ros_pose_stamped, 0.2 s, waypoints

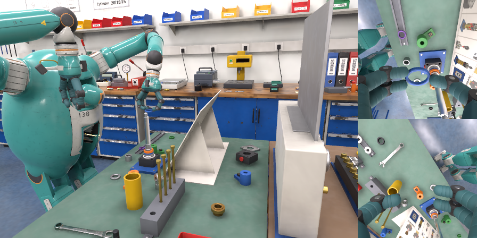R 323 -279 306, -1 0 -100, -84 54 1, 47, tips 0 -33 130, 12 31 131, -12 31 131. L 349 134 200, -5 -29 -96, 99 -15 0, 30, tips 0 26 130, 12 -20 130, -12 -22 131. Base. Camera 843 -850 457, -33 91 -26, 94 33 -4
right_pose: {position: {x: 0.3228, y: -0.2787, z: 0.3061}, orientation: {x: 0.482, y: -0.876, z: -0.002, w: 0.003}}
right_gripper: {position: 0.0471}
right_thumb: {thumb_x: 0.0000, thumb_y: -0.0329, thumb_z: 0.1295}
right_index: {index_x: 0.0115, index_y: 0.0313, index_z: 0.1310}
right_middle: {middle_x: -0.0115, middle_y: 0.0313, middle_z: 0.1307}
left_pose: {position: {x: 0.3494, y: 0.1344, z: 0.2001}, orientation: {x: 0.751, y: 0.643, z: -0.114, w: 0.095}}
left_gripper: {position: 0.0303}
left_thumb: {thumb_x: 0.0000, thumb_y: 0.0261, thumb_z: 0.1298}
left_index: {index_x: 0.0115, index_y: -0.0205, index_z: 0.1302}
left_middle: {middle_x: -0.0115, middle_y: -0.0221, middle_z: 0.1312}
base: {forward: 0.0000, left: 0.0000, turn_left: 0.000}

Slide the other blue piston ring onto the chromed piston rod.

right_pose: {position: {x: 0.3225, y: -0.2787, z: 0.3064}, orientation: {x: 0.482, y: -0.876, z: -0.002, w: 0.002}}
right_thumb: {thumb_x: 0.0000, thumb_y: -0.0320, thumb_z: 0.1295}
right_index: {index_x: 0.0115, index_y: 0.0307, index_z: 0.1313}
right_middle: {middle_x: -0.0115, middle_y: 0.0310, middle_z: 0.1308}
left_pose: {position: {x: 0.3627, y: 0.0992, z: 0.2341}, orientation: {x: 0.762, y: 0.630, z: -0.116, w: 0.093}}
left_gripper: {position: 0.0153}
left_thumb: {thumb_x: 0.0000, thumb_y: 0.0201, thumb_z: 0.1274}
left_index: {index_x: 0.0115, index_y: -0.0168, index_z: 0.1293}
left_middle: {middle_x: -0.0115, middle_y: -0.0163, middle_z: 0.1289}
base: {forward: 0.0002, left: -0.0001, turn_left: 0.000}
